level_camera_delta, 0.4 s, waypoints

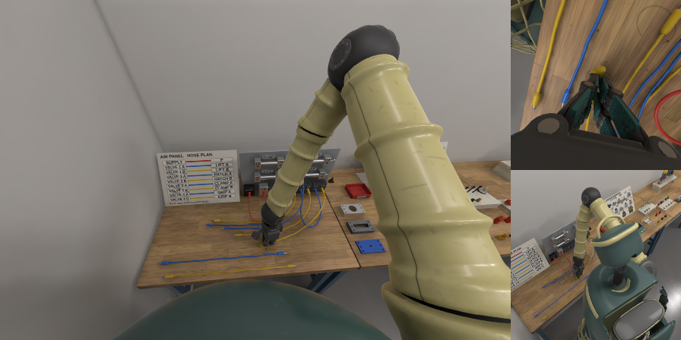R 60 764 345, -2 100 -1, -24 0 97, 5. Head 6 43. Camera 812, 0 68 73, 100 0 0

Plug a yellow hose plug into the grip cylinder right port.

R515525509500499500495 E499500
